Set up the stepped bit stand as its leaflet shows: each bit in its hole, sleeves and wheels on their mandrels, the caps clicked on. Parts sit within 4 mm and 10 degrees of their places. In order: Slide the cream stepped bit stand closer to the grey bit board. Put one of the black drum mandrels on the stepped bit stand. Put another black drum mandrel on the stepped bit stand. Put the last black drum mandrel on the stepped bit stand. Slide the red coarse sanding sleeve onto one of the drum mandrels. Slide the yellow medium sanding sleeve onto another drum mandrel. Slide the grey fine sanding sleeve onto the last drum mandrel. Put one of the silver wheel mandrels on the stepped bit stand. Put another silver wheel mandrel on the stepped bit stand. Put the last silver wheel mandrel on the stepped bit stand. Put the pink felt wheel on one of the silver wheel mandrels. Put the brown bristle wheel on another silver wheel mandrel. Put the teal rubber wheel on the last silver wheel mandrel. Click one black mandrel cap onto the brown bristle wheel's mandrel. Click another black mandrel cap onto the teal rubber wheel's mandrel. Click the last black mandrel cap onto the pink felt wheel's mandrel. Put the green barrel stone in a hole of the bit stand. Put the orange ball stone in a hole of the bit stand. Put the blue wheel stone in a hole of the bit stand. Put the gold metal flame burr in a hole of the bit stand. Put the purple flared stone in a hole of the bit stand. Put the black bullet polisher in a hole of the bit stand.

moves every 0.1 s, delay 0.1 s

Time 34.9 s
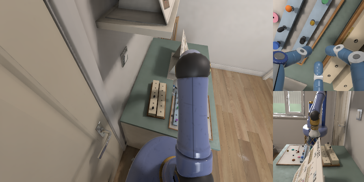C554 R574673370497600499403498525027t500478647i519511647m482511646e542562312

R519515502
R509512501
R503507500500500500500
hold
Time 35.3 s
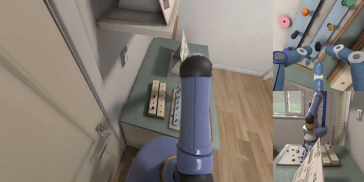C554 R580678371498600499404498526027t500478647i519511647m482511646e546566315

hold
hold
R500505499
R501511499
R501513500
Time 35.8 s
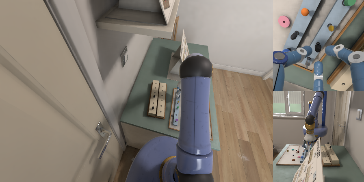C554 R580680371498600499404498526027t500478647i519511647m482511646e547567315

R501512500
R500509499
R500506499
hold
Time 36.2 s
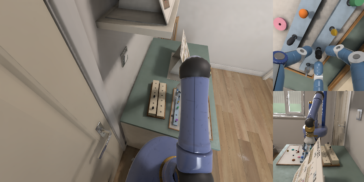C554 R580684371498600499404498526027t500478647i519511647m482511646e547569317

R500501500
Rt500504500i497498500m502499501
Rt500506500i495497500m504498501
Rt500506500i495497500m504498500
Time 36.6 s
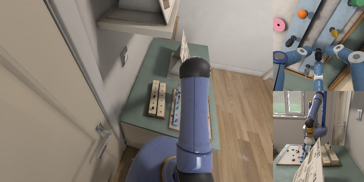C554 R580685371498600499404498526024t500481647i518510647m482510647e547569317

Rt500506499i495497499m506497499
Rt500506499i495497499m505497499
Rt500505500i495497500m505497500
Rt500504500i496498500m504497500
